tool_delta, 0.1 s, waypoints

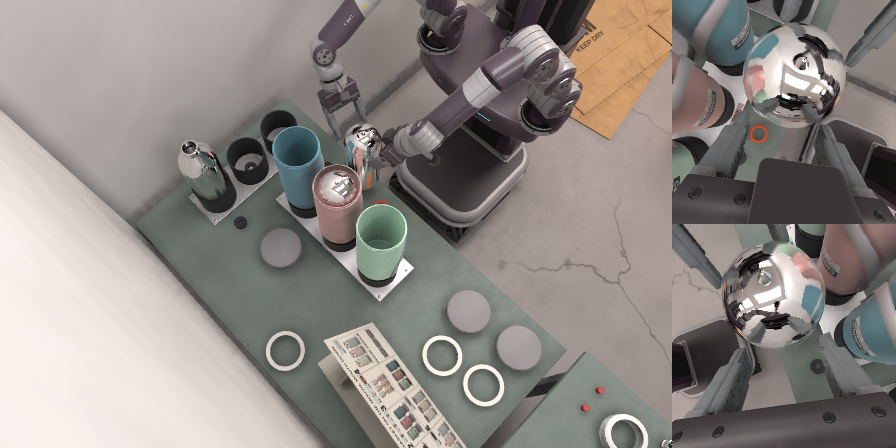R -14 1306 768, 27 87 -42, -84 0 -55, 73. L 71 1305 682, -41 87 27, 55 0 84, 72. Base. Camera 1574, -4 94 35, 100 4 0

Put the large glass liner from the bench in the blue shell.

R502500501500500500500 L501501501501501499500 B499499500
